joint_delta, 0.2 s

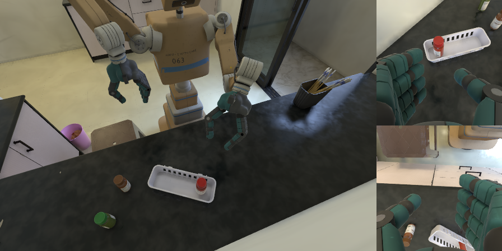R joints 7 145 125 -39 65 111, 353 -343 1077, 1 0 -100, -4 100 0, 69, tips 0 -49 180, 43 46 183, 14 46 183, -14 46 183, -43 46 183. L joints 63 0 87 -150 99 -104, 690 -59 1058, 46 -54 -71, -76 -65 0, 56, tips 0 43 180, 43 -40 183, 14 -40 183, -14 -40 183, -43 -40 183. Torso joints 423. Camera 993 -283 1615, -58 18 -80, 33 94 -3

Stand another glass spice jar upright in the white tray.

R511475494478508459501t500500500i500501500m500501500r500501500l500501500 L500500500500500500501t500500500i500500500m500500500r500500500l500500500
